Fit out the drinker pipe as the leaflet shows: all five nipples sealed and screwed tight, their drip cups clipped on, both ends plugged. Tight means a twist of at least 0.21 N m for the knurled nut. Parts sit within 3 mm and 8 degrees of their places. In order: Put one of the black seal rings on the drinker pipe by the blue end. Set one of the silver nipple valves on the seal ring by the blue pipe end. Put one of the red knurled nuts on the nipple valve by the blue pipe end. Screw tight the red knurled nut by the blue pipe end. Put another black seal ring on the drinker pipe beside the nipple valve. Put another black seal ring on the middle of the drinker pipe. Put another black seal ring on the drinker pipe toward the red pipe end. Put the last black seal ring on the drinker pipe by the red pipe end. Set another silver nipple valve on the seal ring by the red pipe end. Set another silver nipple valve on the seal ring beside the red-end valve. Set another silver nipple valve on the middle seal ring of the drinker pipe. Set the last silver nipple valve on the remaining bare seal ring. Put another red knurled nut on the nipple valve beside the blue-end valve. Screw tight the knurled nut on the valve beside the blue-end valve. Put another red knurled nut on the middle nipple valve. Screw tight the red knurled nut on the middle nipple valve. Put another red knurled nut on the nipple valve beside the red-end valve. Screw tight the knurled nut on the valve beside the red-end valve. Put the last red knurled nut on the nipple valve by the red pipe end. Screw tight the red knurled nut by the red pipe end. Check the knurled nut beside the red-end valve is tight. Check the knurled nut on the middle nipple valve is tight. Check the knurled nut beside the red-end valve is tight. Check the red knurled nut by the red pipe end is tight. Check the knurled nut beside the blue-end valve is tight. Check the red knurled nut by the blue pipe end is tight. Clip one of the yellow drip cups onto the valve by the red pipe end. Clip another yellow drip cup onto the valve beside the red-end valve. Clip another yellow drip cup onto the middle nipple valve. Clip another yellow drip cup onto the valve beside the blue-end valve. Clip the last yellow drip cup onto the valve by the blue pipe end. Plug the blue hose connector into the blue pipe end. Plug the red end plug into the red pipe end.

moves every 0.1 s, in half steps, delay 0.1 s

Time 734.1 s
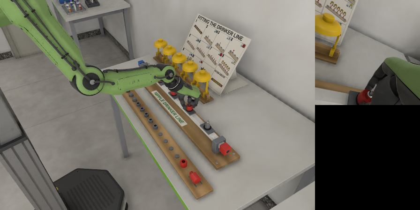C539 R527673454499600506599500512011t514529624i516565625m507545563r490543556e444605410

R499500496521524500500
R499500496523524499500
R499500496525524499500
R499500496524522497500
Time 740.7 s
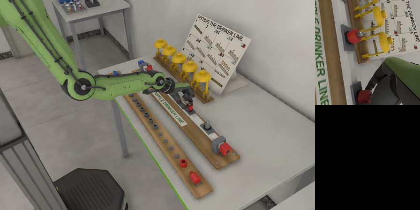C539 R527673454545585472552501585012t515528624i515566625m506544568r490540560e437607409

R504498501512526517500
R504498501513526515500m500500497
R504498499512526513500i502484495r500501499
R504496499512526513500
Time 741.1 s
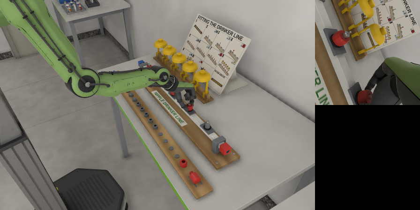C539 R527673454530591473567500574012t515528624i516565625m507544565r490541557e440606411

R502498499514526512500m500501498r500501499
R502498499514528512500
R504498499514528510500
R504498499514528510500
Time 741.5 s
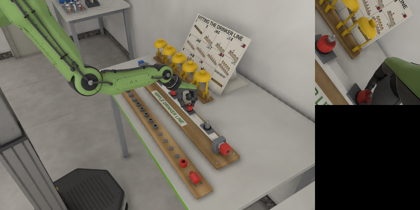C539 R527673454517596477580500560012t515528624i515565625m507545563r490543556e442605412

R504498499515528508500
R502500499515528508500
R502500499515526508500
R501500497516526505500
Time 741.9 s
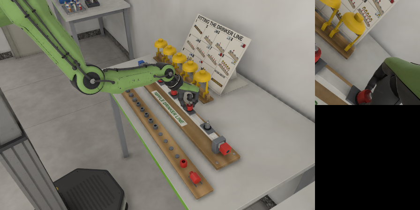C539 R527673454506599486590501544012t515528624i515565625m507545562r490543556e444605412

R501498497516528505500
R501498497516528505500
R501498497518528505500
R499498498518526503500
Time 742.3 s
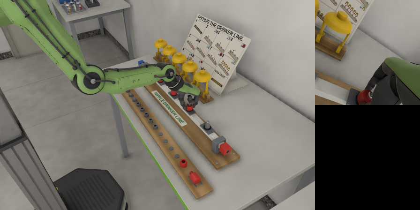C539 R527673454500600496597501526012t515528624i515565625m507545562r490543556e444604411

R499500498520526502500
R499500498520526502500
R499498498520526502500
R499500498521524500500
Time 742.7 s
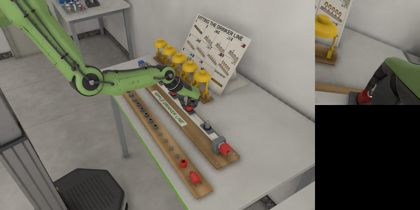C539 R527673454499599510600500507012t514528624i515565625m507545562r490543556e443605410

R499500498523524499500
R499498496522522497500
R499500496524522497500t504518495
R499500496526520496500
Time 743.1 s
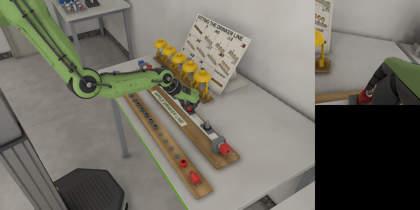C539 R527673454502597525600500490012t514528624i515565625m507545562r490543556e442605407

R499500496526518496500
R499500496522514495500
R499500496520510496500
R501500497511506496500
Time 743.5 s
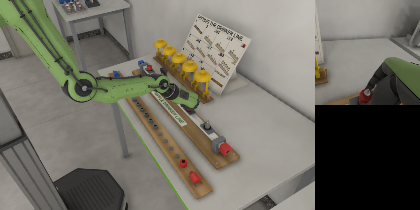C539 R527673454509591541597500478011t514529624i515565625m507545562r490543556e439606403

hold
hold
Rt503514496i501489497
Rt501505499i500496499
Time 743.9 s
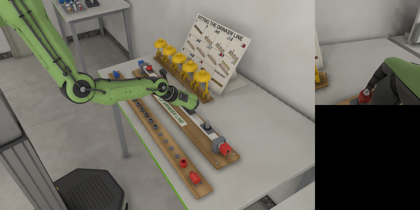C539 R527673454512588545597500475012t514528624i515565625m507545562r490543556e438606402

Rt500499500i500501500
Rt500498500i500502500
Rt500498500i500503500
Rt500498500i500503500
Rt501499500i501501500
hold
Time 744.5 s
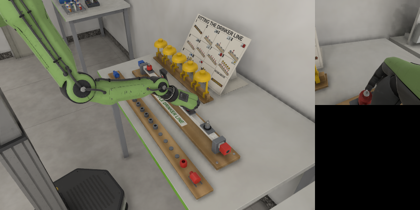C539 R528673454512588545597500475018t514524624i515568625m507545562r490543556e438606402

R498500501498500501500t501499500i500501500m500499504r500499503
R499500503490494503500m500498507r500498506
R501498504480488504500i499502501m500499509r500498507
R502498506475484506500r500499506
R502496506473480506500m500501504r500500504
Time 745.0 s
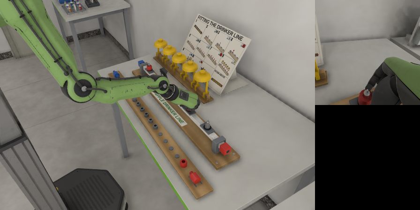C539 R527673454509591539598500479018t515523624i515570625m507543569r490540561e439606404

R500498506472478504500m500500502
R502498506473476502500m500500502
R499500504475476501500r500500501
R499498504475474501500
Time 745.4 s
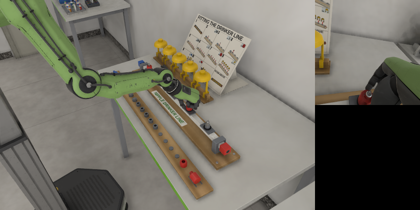C539 R527673454501598522600500494019t515523624i515571626m507543573r490540565e442605407

R499498504477472499500
R501500504479472498500
R499500504480472498500
R500500506480472496500
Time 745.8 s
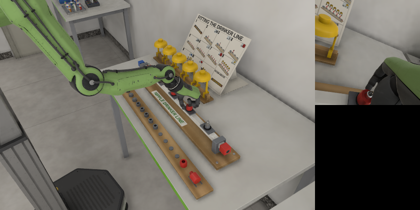C539 R527673454499600505599500513019t515523624i515571626m507543574r490540566e444605410

R497500505482472495500
R497500503482470495500
R496500501481470493500
R497502503483470493500
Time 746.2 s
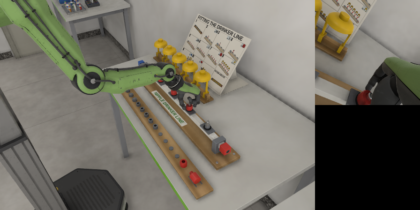C539 R527673454502600492594500533019t515523624i515571626m507543574r490540566e444605412

R497502503483470493500
R497500503484472490500
R497500503487474491500
R497500503489478491500
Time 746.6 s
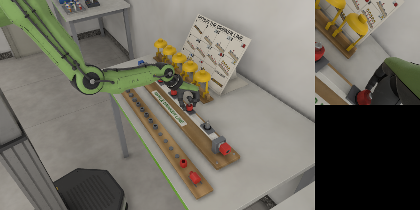C539 R527673454511598481585501552019t515523624i515571626m507543574r490540566e443605412

R499500503492486496500
hold
R501500502500500500500
hold
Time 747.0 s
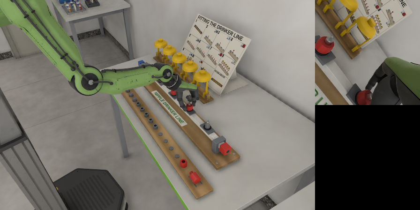C539 R527673454517596477579501561019t515523624i515571626m507543574r490540566e442605412

Rt500504500i500494500
Rt500505500i500493500
Rt500505500i500493500
Rt500505500i500495500
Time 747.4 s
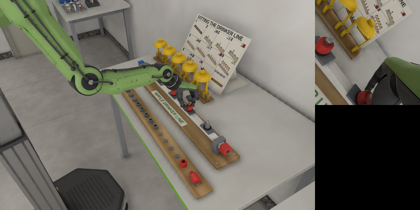C539 R527673455517596477580500561013t515526625i515566626m507543574r490540566e442605412

Rt500506499i501492498r500500499
Rt501513496i502485495m500500497r500500497
Rt502519494i504480493
R501500497503508503500m500500497r500500497
R501500497508516506500m500500497r500500497
R502500499513524509500i502481493m500500497r500500497
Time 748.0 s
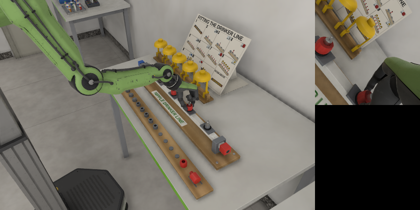C539 R527673454516596478581501559011t515528624i516564626m507543571r490540563e442605412

R501498497515526508500m500500497r500500497
R503498497515528508500
R503500497515528508500t503518494m500500497r500501497
R501500497515528508500
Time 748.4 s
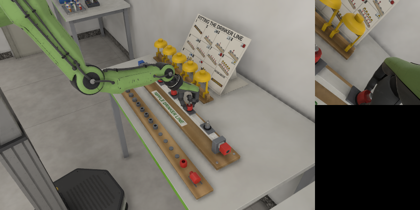C539 R528673454507599486590500544011t514528624i516563626m507543567r490541559e443605412

R501500497516528505500i502482494m500500497
R501500497516528505500m500501498r500501499
R501498497518526505500
R501500497518526503500
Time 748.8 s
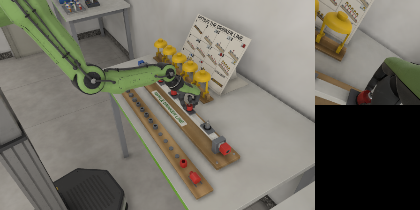C539 R528673454500600496597501526011t514528624i515563625m507544564r490542557e444604412

R499500496520526502500
R499500496520526502500
R499500496520526502500
R499500496521524500500
